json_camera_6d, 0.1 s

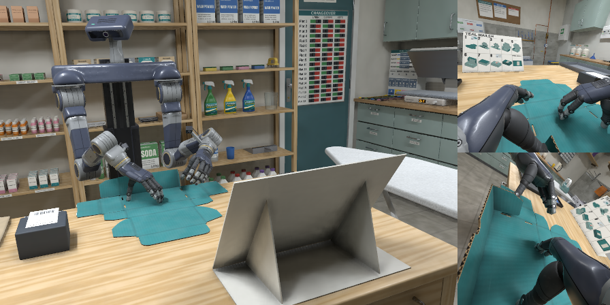R -298 162 1317, 6 97 23, 99 -3 -14, 96, tips 15 -13 122, 21 106 124, 4 107 125, -13 107 122, -28 104 102. L -155 92 1358, -56 79 -25, -37 4 93, 96, tips 14 18 121, 21 -104 125, 4 -107 125, -13 -107 122, -28 -105 102. Base. Camera 1347, -3 -97 -25
{"right": {"position": [-0.298, 0.162, 1.317], "rotation": [0.133, -0.240, 0.961, 0.989, -0.030, -0.145], "gripper": 0.096, "thumb": [0.015, -0.013, 0.122], "index": [0.021, 0.106, 0.124], "middle": [0.004, 0.107, 0.125], "ring": [-0.013, 0.107, 0.122], "little": [-0.028, 0.104, 0.102]}, "left": {"position": [-0.155, 0.092, 1.358], "rotation": [-0.741, -0.615, -0.270, -0.368, 0.036, 0.929], "gripper": 0.096, "thumb": [0.014, 0.018, 0.121], "index": [0.021, -0.104, 0.125], "middle": [0.004, -0.107, 0.125], "ring": [-0.013, -0.107, 0.122], "little": [-0.028, -0.105, 0.102]}, "base": [0.000, 0.000, 0.000]}

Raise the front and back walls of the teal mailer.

{"right": {"position": [-0.300, 0.172, 1.322], "rotation": [0.125, -0.252, 0.960, 0.992, -0.003, -0.129], "gripper": 0.088, "thumb": [0.014, -0.004, 0.124], "index": [0.021, 0.106, 0.124], "middle": [0.006, 0.094, 0.127], "ring": [-0.013, 0.107, 0.122], "little": [-0.028, 0.104, 0.102]}, "left": {"position": [-0.168, 0.094, 1.352], "rotation": [-0.741, -0.614, -0.270, -0.371, 0.039, 0.928], "gripper": 0.096, "thumb": [0.015, 0.012, 0.123], "index": [0.021, -0.106, 0.124], "middle": [0.004, -0.107, 0.125], "ring": [-0.013, -0.107, 0.122], "little": [-0.028, -0.105, 0.102]}, "base": [0.000, 0.000, 0.000]}
